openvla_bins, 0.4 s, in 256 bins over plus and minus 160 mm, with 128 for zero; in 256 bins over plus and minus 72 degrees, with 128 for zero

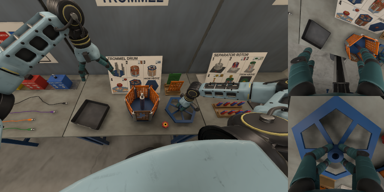R 277 88 707, 0 56 83, -85 43 -29, 12, tips 19 -14 131, 19 14 130, -19 13 130, -19 -15 130. L -217 -109 452, 0 56 83, 94 -27 18, 112, tips 19 66 131, 19 -66 131, -19 -66 131, -19 66 131. Base. Camera 693, 0 -55 -83

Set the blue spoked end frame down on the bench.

129 129 130 128 128 128 0 128 128 128 128 128 128 128 128 128 128 128 128 128 128 128 128 128 128 255 128 128 128 128 128 128 128 128 128 128 128 128 128 128 128
